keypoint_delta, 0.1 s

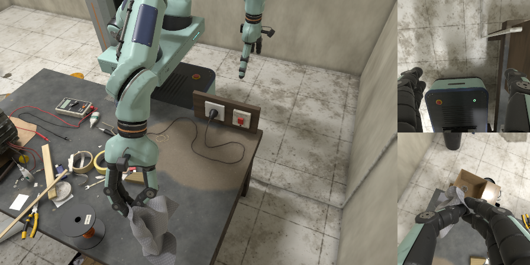R -182 600 310, -13 87 -47, -99 -8 13, 0, tips 0 -7 177, 15 8 179, -15 6 178. L 178 709 1007, 0 100 0, -41 0 -91, 152, tips 0 92 177, 15 -91 178, -15 -91 178. Camera 1305, -3 75 66, 100 4 0

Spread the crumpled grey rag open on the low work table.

R492460490517504506517506503t500531481i500474486m500477488 L500500500
